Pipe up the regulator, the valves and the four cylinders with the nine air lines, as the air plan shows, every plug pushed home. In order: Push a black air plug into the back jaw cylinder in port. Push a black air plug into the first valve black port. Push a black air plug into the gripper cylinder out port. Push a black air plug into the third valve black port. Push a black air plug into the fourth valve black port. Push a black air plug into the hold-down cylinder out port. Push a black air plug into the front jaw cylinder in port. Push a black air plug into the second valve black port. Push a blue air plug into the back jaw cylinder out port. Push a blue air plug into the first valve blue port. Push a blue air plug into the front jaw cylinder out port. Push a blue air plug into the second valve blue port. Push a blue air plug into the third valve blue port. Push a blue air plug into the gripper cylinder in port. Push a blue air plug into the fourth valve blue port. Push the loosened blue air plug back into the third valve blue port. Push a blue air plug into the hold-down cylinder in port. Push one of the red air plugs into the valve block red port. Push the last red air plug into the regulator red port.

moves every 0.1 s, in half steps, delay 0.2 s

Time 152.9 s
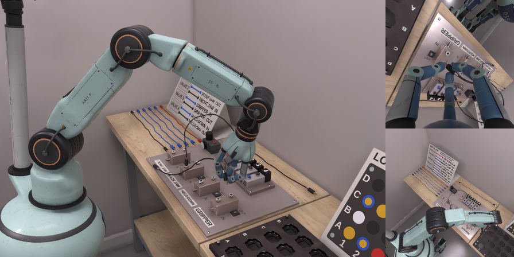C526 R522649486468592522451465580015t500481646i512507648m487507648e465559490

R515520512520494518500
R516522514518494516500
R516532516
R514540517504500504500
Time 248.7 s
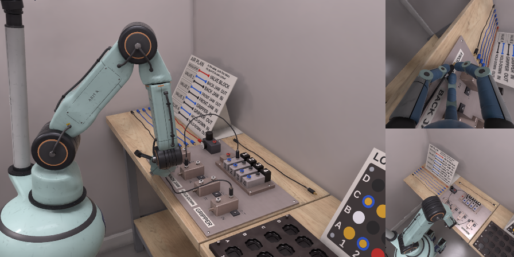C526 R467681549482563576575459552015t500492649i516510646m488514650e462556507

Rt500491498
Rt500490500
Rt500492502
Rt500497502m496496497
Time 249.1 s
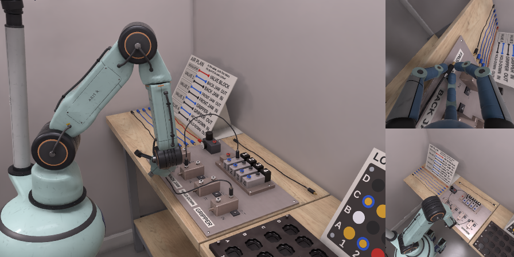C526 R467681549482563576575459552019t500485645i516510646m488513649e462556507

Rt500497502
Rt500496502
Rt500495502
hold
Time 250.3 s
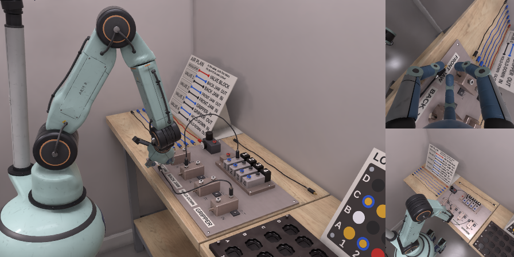C526 R465673553483577562575469558022t500480647i516510646m484509646e443544511

R498500502493530523500
R496500502495530523500
R496500502494530521500
R496498500492530521500
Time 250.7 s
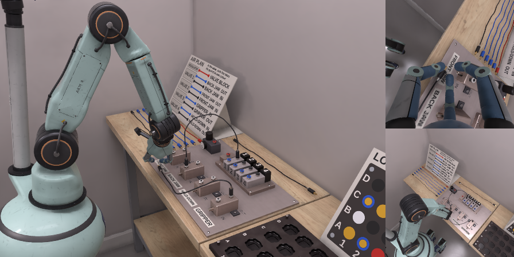C526 R465673553482579559589487544022t500481647i516510646m484509646e442543511

R496498500493530523500
R496500500495530523500
R496500500495530523500
R496500500495528523500
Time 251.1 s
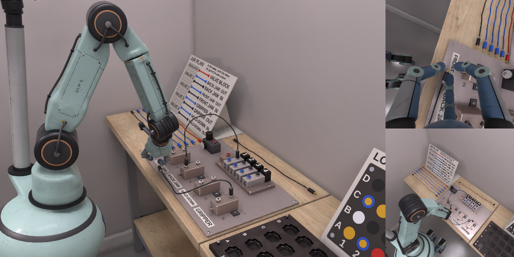C526 R464672554483579559598506520022t500481647i516510646m484509646e441543511

R498500500495528523500
R500500500493530523500
R500500498492530521500
R500502498494530521500
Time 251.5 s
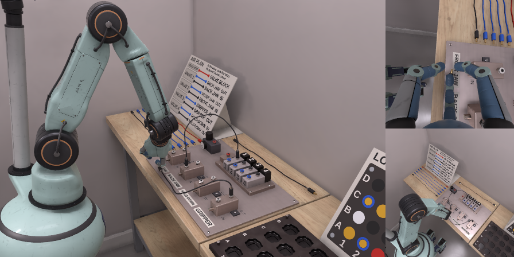C526 R463672554482579559598521501022t500481647i516510646m484509646e441543511

R500502500495530523500
R500500502493530523500
R500500502493530523500
R502500500494530521500
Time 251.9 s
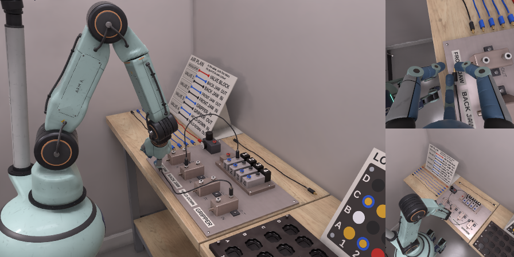C526 R463672554483579559589538475022t500481647i516510646m484509646e441543512

R502500500494530521500
R502500500493528523500
R502502500493528523500
R502502500494530521500
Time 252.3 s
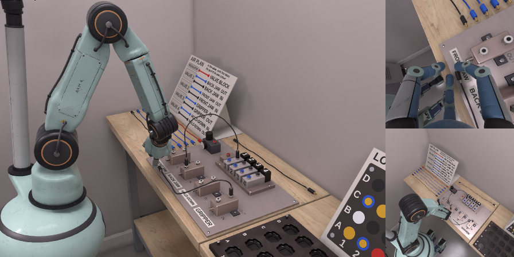C526 R463672554483579559576549456022t500481647i516510646m484509646e441543512

R502502498495530523500
R502502498495530523500
R504502500492530521500
R504502500493530523500
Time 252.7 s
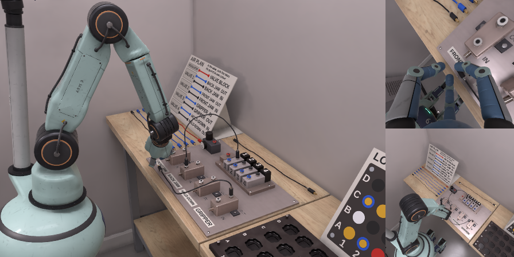C526 R464673554482579559555558440022t500481647i516510646m484509646e442543511

R504502500495528523500
R506504497494528521500
R509516493504518518500
R513526488517508512500
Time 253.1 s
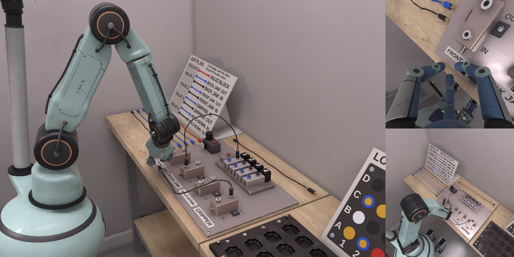C526 R465673554482579559530562427022t500481647i516510646m484509646e443544512

R515526488519504506500
R511522491514502502500
R504512496
hold
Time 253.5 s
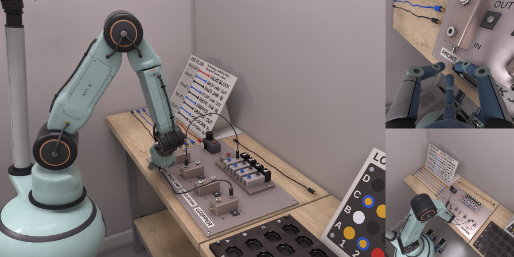C526 R467678551480570568519571432022t500481647i516510646m484509646e455551510

hold
hold
hold
hold
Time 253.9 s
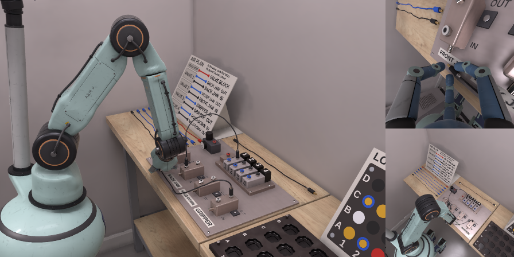C526 R467679551480570569519572433022t500481647i516510646m484509646e456552510

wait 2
R500502500502496502500
R500504498504494504500
R500508498504494502500
R500508498504496502500
R500508500
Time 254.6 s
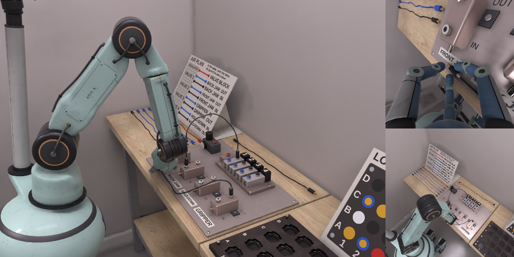C526 R467680551477568570521573436022t500481647i516510646m484509646e458554509

R500506500
R500502500500498500500
hold
R500502500500500500500
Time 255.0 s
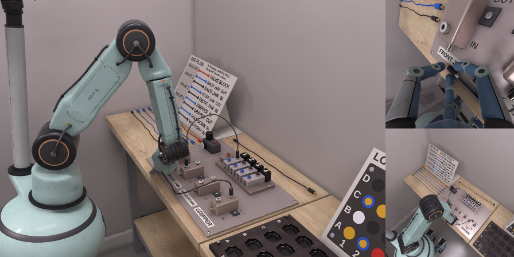C526 R467681551476567570521574436021t500481647i516509646m484509646e460555509

hold
Ri501502501
Rm499502500
Rm499502501
hold
Ri493497501m507497501
hold
Rm508498500
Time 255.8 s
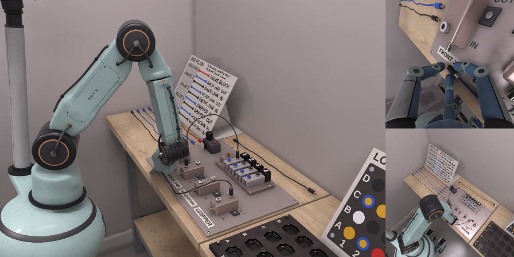C526 R467681551476567570521574436020t500481647i516508647m484508647e460555509

R500500502i495499499m508498500
Rm509499500
Rm509499499
Rm513498496
